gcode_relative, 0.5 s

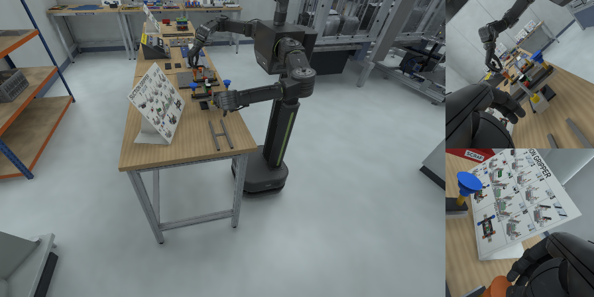R 508 -153 1089, 0 0 -100, 88 47 0, 2, tips 12 32 104, 20 47 105, 5 47 105, -8 34 55, -18 32 50. L 445 355 1071, 0 -34 -94, -1 94 -34, 52, tips 13 -7 105, 20 -71 106, 6 -72 105, -9 -34 55, -18 -33 50. Base. Camera 655 1177 1595, -19 -71 -67, -97 23 2

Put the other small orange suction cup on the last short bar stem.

T1 G91 G1 X0.2 Y-11.9 Z3.9 A0.0 B0.1 C0.5 S23.4
T1 M100 (thumb) 0.5 -12.9 -0.2
T1 M100 (index) 0.1 13.0 -0.5
T1 M100 (middle) 0.0 13.3 -0.9
T2 G91 G1 X0.0 Y0.0 Z0.0 A0.0 B0.0 C0.0 S52.1
